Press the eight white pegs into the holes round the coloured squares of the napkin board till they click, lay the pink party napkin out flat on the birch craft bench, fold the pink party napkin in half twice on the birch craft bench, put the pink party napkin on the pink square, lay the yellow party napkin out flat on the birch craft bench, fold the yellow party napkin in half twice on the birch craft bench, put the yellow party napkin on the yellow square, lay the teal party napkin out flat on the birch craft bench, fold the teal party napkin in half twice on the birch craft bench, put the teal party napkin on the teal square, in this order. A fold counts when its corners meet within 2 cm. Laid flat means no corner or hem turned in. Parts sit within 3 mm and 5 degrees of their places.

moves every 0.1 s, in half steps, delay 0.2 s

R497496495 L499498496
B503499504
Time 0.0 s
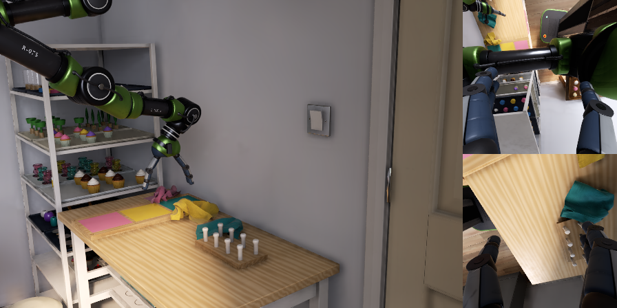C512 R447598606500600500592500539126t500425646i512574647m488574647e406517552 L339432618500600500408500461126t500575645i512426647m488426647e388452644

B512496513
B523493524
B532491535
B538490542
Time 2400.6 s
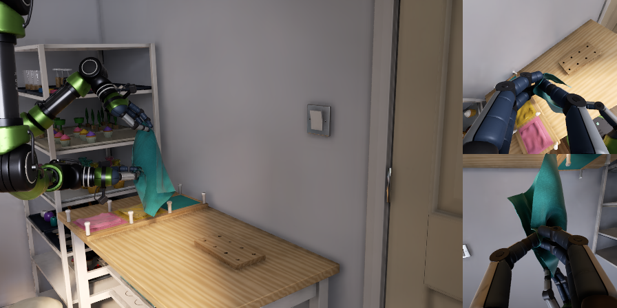C512 R422589600562514577422500563000t500494643i512505645m488505645e381555486 L430554616568568527501536407000t500504645i512496647m488497647e323555592

hold
hold
hold
hold
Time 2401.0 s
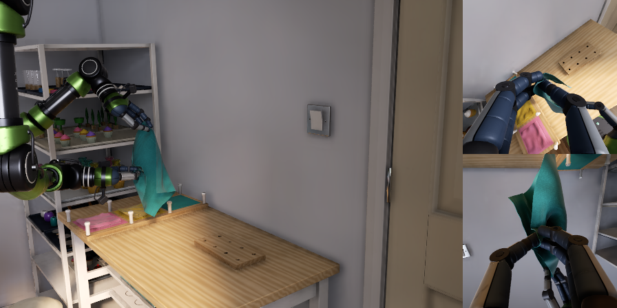C512 R422589600562513577422500563000t500494643i512505645m488505645e381555486 L430554616568568527501536407000t500504645i512496647m488496647e323555592

hold
hold
hold
hold
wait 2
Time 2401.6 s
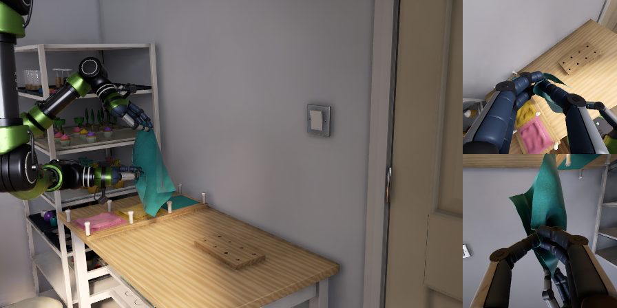C512 R422589600562513577422500563000t500494643i512505645m488505645e381555486 L430554616568568527501536407000t500504645i512496647m488496647e323555592

hold
hold
hold
hold
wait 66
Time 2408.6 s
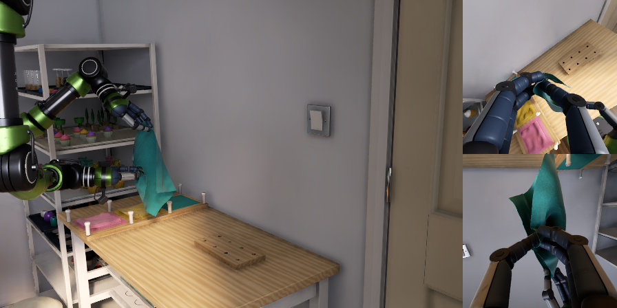C512 R422589600562513577422500563000t500494643i512505645m488505645e381555486 L430554616568568527501536407000t500504645i512496647m488496648e323555592

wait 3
R498498498 L496500499498498500500
R499498494497500504500 L494500499494494499500
R502496492493500505500 L492502498488488500500
R502492488491500506500 L490502500484486501500
R502492488490500508500 L490502500482484500500
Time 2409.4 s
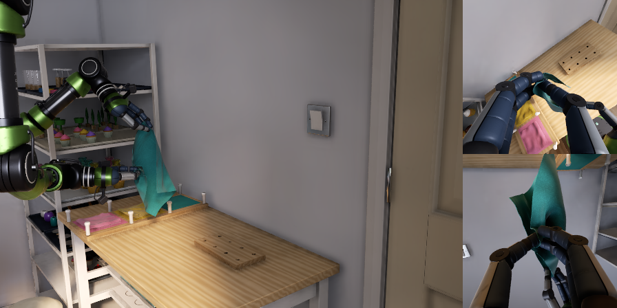C512 R422589600562514577422500563000t500494643i512505645m488505645e381555486 L430554616568569527502535406000t500504645i512496647m488496648e323555592

R505490487490500508500 L489502502480482500500
R505490487490500508500 L489502502480482500500
R505490487490500508500 L489502502479482502500
R503490486490500508500 L492502500479482502500
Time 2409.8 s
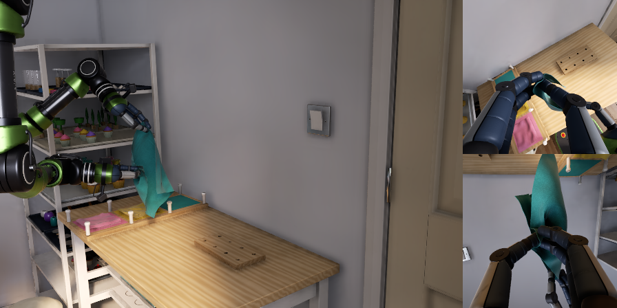C512 R423588598561521576422500563000t500494643i512505645m488505645e380554484 L429555616565571526511525404000t500504645i512496647m488496647e322556592

R503492486490500508500 L492502500480482500500
R505492485490500508500 L491502502480482500500
R505492485491500506500 L489502502480482500500
R505492485490500508500 L489502502480482500500
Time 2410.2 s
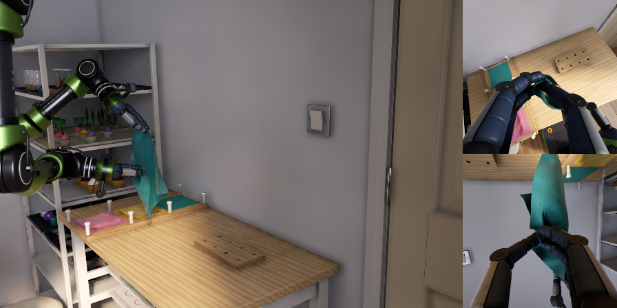C512 R424586596560529575422500563000t500494643i512505645m488505645e380554481 L427556616562575524521513403000t500504645i512496647m488496647e320556592

R505492487490500508500 L488502500480482500500
R505492487490500508500 L488502500479482502500
R504492489490500508500 L488504500479482502500
R504492489490500508500 L488502500479482502500
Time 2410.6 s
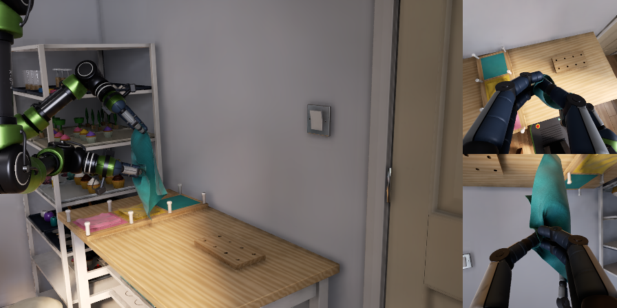C512 R425585594559536573422500563000t500494643i512505645m488505645e380553479 L426556617560578521531502405000t500504645i512496647m488497647e319556591

R504492489490500508500 L490502500480482500500
R504490489489498506500 L487502502480482500500
R505490487489494504500 L488502500482482500500
R505488487487490502500 L488504500482482500500
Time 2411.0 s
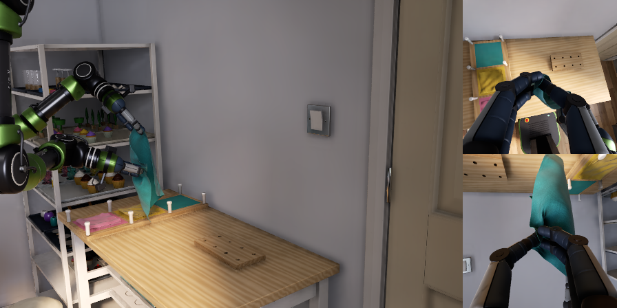C512 R426585592557543571422500563000t500494643i512505645m488505645e379553478 L424557617557581517541491409000t500504645i512496647m488497647e317556591

R505488487487488502500 L488504500484482501500
R504488489488486500500 L488504500485484501500
R506488489488484498500 L490502500485484501500
R506488489486482497500 L490504500485484501500
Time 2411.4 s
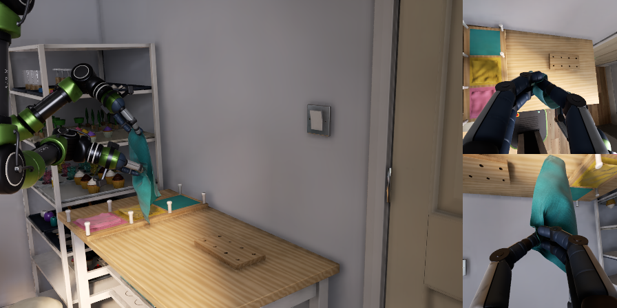C512 R427583590552549570419503559000t500494643i512505645m488505645e378553475 L422558617555582514550481416000t500504645i512496647m488497647e315556590

R506488489486482497500 L490504500485482501500
R504488491486484497500 L488504500485482501500
R504486491486484497500 L488502500487482502500
R504486491486484497500 L488502500488484500500
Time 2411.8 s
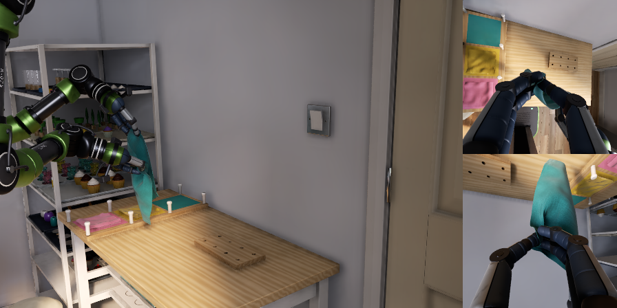C512 R428581589546554571414508550000t500494643i512505645m488505645e375552473 L421559617553584512558475423000t500504645i512496647m488497647e313556589

R506486489486482497500 L488502500488484500500
R506488491488482500500 L488504498485484501500
R506488491488482500500 L490504498485482501500
R506488491486482497500 L490502500485482501500
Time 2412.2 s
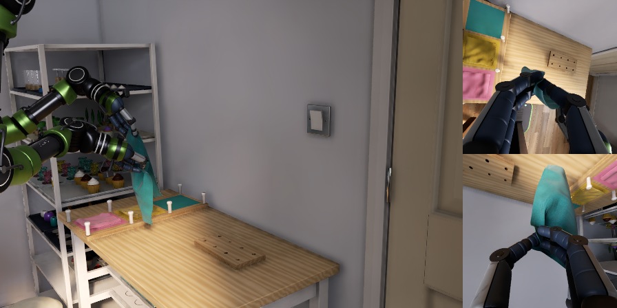C512 R429580587540559570410513541000t500494643i512505645m488505645e373551471 L419559617551585511565469431000t500504645i512496647m488497647e311556588

R506488491486482497500 L490502500485484501500
R506486491486482497500 L490502500485484501500
R506486491486484497500 L488504500487484502500
R506486491486484497500 L488504500487482502500
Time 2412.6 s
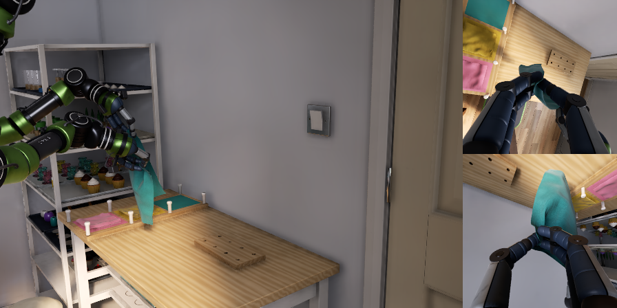C512 R430578586533564569406516530000t500494643i512505645m488505645e370551470 L418560617550586508572464441000t500504645i512496647m488497647e309556587

R504486491486484497500 L488504498487482502500
R504486491488484498500 L490502498486482499500
R506484491488484498500 L488504498486484499500
R505486493488486500500 L488504500485482501500
